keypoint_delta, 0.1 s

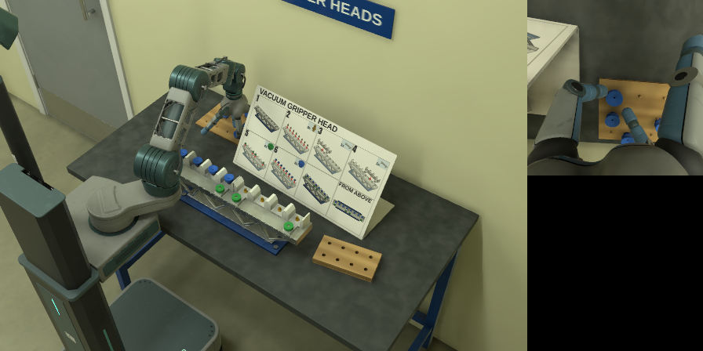R -145 1533 1746, 0 100 0, -22 0 98, 42, tips 0 -30 158, 124 0 138, 0 31 157, -124 0 139. Base. Camera 1579, -2 71 70, 100 3 0

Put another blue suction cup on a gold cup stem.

R500512500500499504502499496t500500500i500500500m500500500r500500500 B500500500
